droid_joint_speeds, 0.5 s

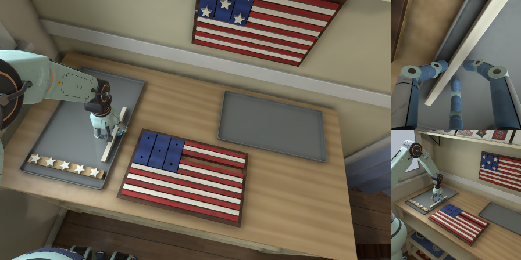R joints 3 44 100 1 32 -91, 511 -23 866, 0 0 -100, 3 100 0, 32, tips 0 -24 146, 20 12 146, -21 12 147. Torso joints 319. Base. Camera 160 -308 1647, 47 -3 -88, 14 -99 10

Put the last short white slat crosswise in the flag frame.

[-0.01, 0.01, 0.00, 0.00, -0.01, 0.01, 0.83, 0.000, 0.008, 0.000, -0.009, -0.004, 0.000, 0.009, -0.004, 0.000, 0.000, 0.000, 0.000, 0.000]
